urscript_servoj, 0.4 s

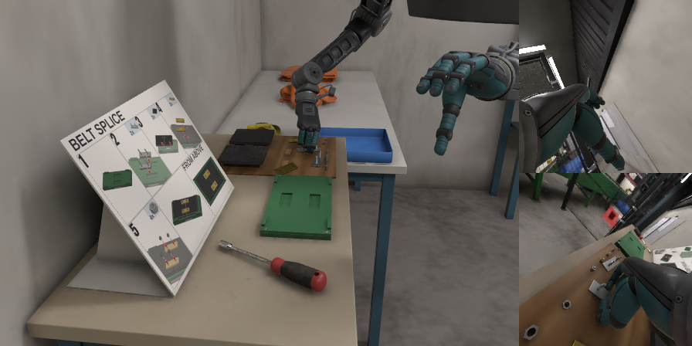R joints -50 39 8 121 65 -43 -67, 246 -304 -3, 11 -6 -99, 49 87 0, 10, tips 17 29 107, 18 63 108, 6 44 68, -10 41 60. L joints -9 46 -15 129 -44 -53 78, 539 324 299, 79 22 -57, -55 -15 -82, 96, tips 15 12 123, 21 -106 124, 4 -106 125, -13 -107 122. Torso joints 552. Base. Camera 1045 698 479, -49 -78 -39, -84 54 -2
servoj([-0.8667, 0.6832, 0.1357, 2.1173, 1.1296, -0.7497, -1.1626]) # right
rq_move(229) # right
set_thumb([0.017, 0.029, 0.107]) # right
set_index([0.018, 0.063, 0.108]) # right
set_middle([0.006, 0.044, 0.068]) # right
set_ring([-0.010, 0.041, 0.060]) # right
servoj([-0.1651, 0.7950, -0.2547, 2.2600, -0.7700, -0.9168, 1.3667]) # left
rq_move(0) # left
set_thumb([0.015, 0.012, 0.123]) # left
set_index([0.021, -0.106, 0.124]) # left
set_middle([0.004, -0.106, 0.125]) # left
set_ring([-0.013, -0.107, 0.122]) # left
set_torso([0.552])
set_base([0.000, 0.000, 0.0000])

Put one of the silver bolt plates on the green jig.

servoj([-0.9263, 0.7001, 0.2083, 2.2122, 1.1270, -0.7848, -1.1035]) # right
rq_move(255) # right
set_thumb([0.019, 0.038, 0.102]) # right
set_index([0.020, 0.053, 0.103]) # right
set_middle([0.006, 0.045, 0.064]) # right
set_ring([-0.010, 0.043, 0.057]) # right
